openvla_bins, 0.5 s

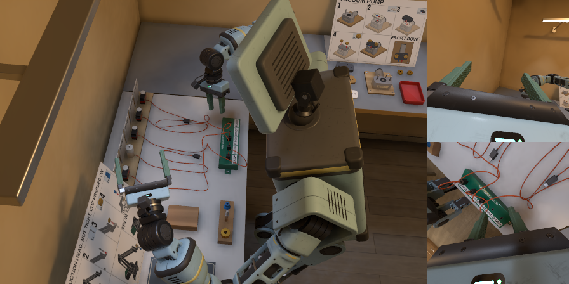R 13 -132 1770, 9 84 54, -76 -29 58, 46. L -197 46 1211, -23 -93 27, 95 -17 25, 110. Base. Camera 1462, 3 -61 -79

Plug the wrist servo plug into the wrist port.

95 114 132 164 188 136 106 128 128 128 128 128 128 255 128 128 128
